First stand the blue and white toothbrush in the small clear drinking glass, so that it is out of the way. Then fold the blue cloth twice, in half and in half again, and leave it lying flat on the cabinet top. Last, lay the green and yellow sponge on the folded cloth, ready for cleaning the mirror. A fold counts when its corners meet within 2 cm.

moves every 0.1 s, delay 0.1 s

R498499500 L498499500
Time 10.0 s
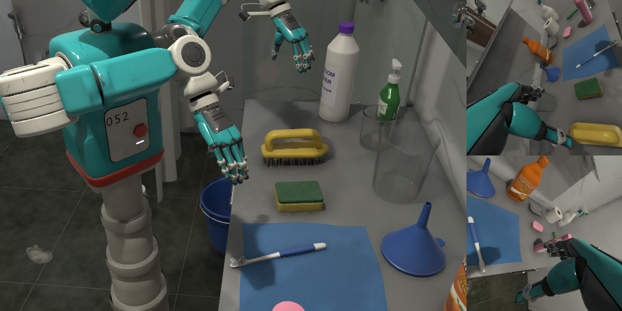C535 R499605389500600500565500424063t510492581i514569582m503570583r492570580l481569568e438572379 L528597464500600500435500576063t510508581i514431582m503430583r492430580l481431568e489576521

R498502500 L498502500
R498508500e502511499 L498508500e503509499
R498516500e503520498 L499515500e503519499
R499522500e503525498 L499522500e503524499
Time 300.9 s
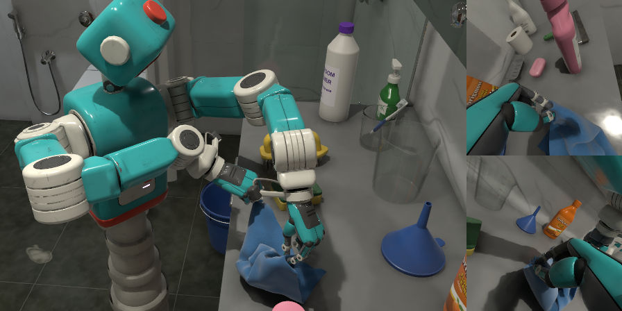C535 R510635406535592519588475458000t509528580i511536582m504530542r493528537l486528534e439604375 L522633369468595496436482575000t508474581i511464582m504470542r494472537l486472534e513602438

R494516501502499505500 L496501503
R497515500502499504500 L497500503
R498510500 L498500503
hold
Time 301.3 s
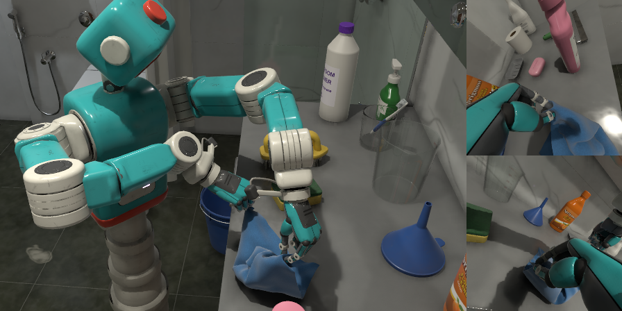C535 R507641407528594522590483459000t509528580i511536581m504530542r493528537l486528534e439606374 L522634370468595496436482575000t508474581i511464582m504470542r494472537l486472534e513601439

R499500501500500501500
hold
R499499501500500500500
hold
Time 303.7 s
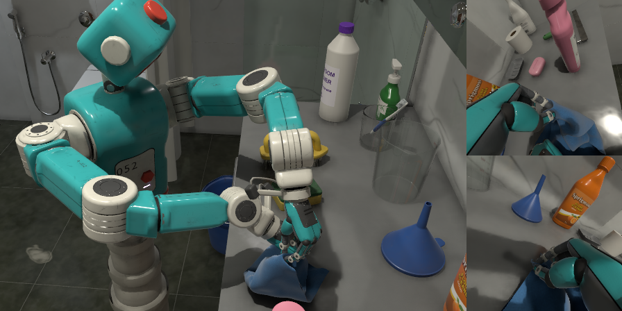C535 R532656394528591531589487455000t509528580i511536581m504530542r493528537l486528534e453620382 L522634370468595496436482575000t508474581i511464582m504470542r494472537l486472534e513601439

hold
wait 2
R497499502
hold
R497499501
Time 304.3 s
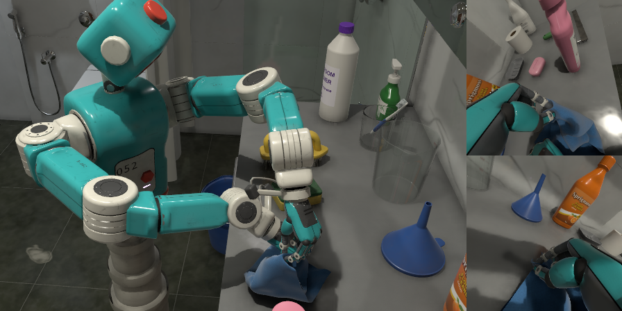C535 R532656394529591531589488455000t509528580i511536581m504530542r493528537l486528534e453620382 L522634370468595496436482575000t508474581i511464582m504470542r494472537l486472534e513601439

hold
hold
R498503500499503500500
R499506498498507500500
R499507498498508501500
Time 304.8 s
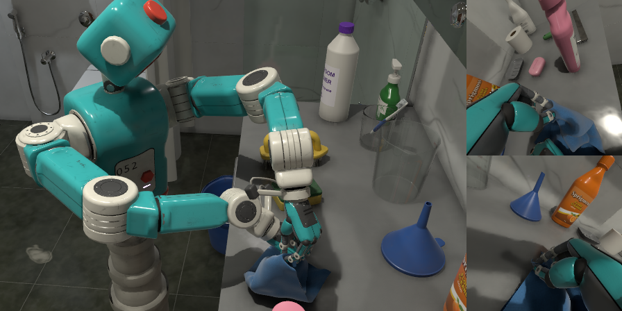C535 R532657394529591529587487453000t509528580i511536581m504530542r493528537l486528534e453620382 L522634370468595496436482575000t508474581i511464582m504470542r494472537l486472534e513601439

R499507499499506501500
R499507500499503500500
R498507500
R499505500t502505498i501494498m500500501r500500501l500499501
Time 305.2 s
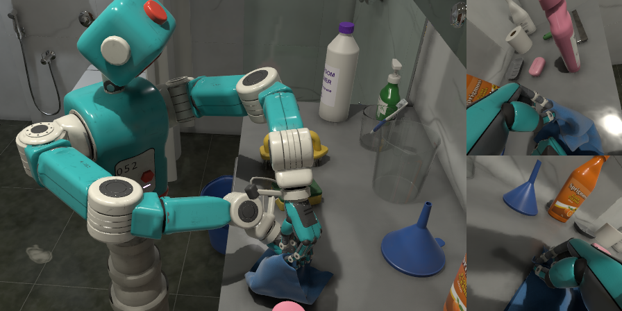C535 R533660393531592526584487447000t509528580i511536581m504530542r493528537l486528534e455621383 L522634370468595496436482575000t508474581i511464582m504470542r494472537l486472534e513601439

R501502500t501496500i499503500m500498503r500499504l500499502
R501500500t501488502i499510501m500499506l501498504
R501500500r500499505l500499504
R501500499t500487501i499512501
